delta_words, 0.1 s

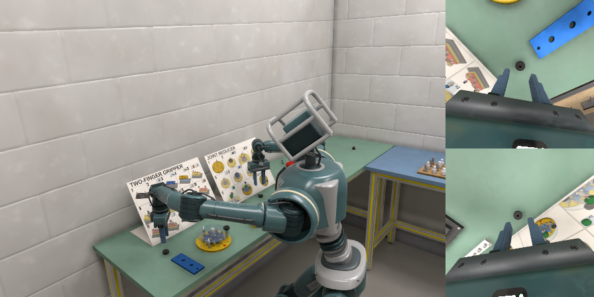R 152 763 1718, 1 100 0, -96 1 -28, 34. L -289 778 1252, 0 100 0, -4 0 -100, 42. Base. Camera 861, -2 31 95, 100 6 0

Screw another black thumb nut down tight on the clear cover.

R right 4 down 16 away 10 ccw 6 L right 0 B500500500
